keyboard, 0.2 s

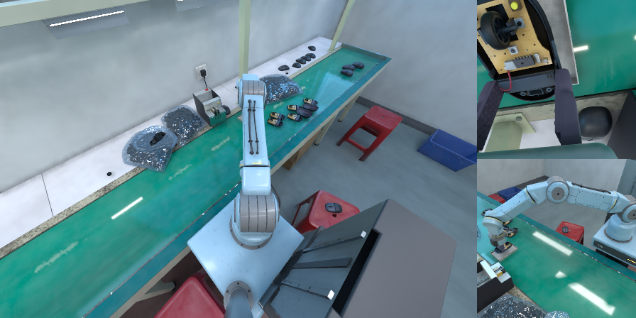R 35 677 830, 0 100 0, -73 0 -68, 53. Base. Head -44 55. Camera 732, 0 82 57, 100 0 0

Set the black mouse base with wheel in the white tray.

> f14 x10
